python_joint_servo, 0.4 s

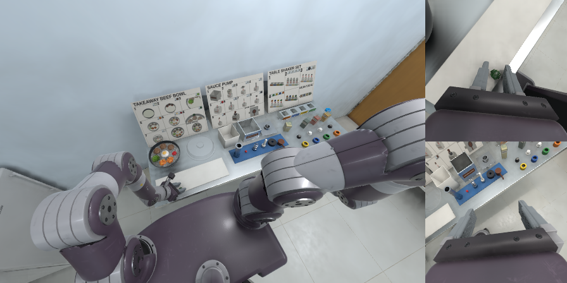R joints 111 7 26 130 78 42 25, 102 -492 301, 58 -32 -75, -48 -88 1, 94. L joints -11 32 81 75 132 41 -9, 327 28 32, 24 -54 -81, -91 -41 0, 33. Torso joints 880. Base. Camera 7 -29 885, 52 -21 -83, -38 -92 0
right.servo_j([1.939, 0.117, 0.454, 2.270, 1.368, 0.741, 0.442])
right.gripper.move(0.094)
left.servo_j([-0.185, 0.554, 1.407, 1.310, 2.304, 0.710, -0.159])
left.gripper.move(0.033)
torso.move(0.880)
base.move(0.000, 0.000, 0.000)

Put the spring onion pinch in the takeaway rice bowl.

left.servo_j([-0.185, 0.577, 1.411, 1.288, 2.312, 0.713, -0.167])
